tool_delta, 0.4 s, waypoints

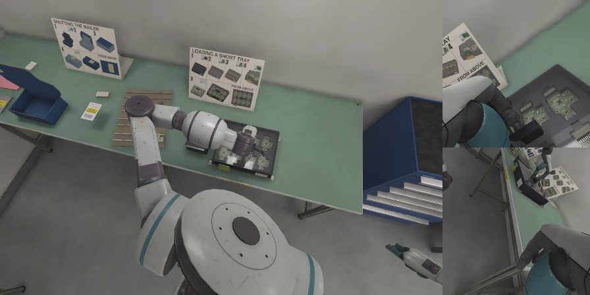R 723 994 -54, 16 98 15, -69 0 73, 43, tips 22 14 154, 21 101 155, 8 55 93. L 126 1015 477, -1 100 2, -27 1 -96, 12, tips 22 -40 153, 30 -72 155, 6 -73 154. Base. Camera 1112, -1 91 41, 100 1 0

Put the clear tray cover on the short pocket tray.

R500500500500500500499t500500500i500500500m500500500 L499500502501500500488t503477492i500516494m500507497 B500500500
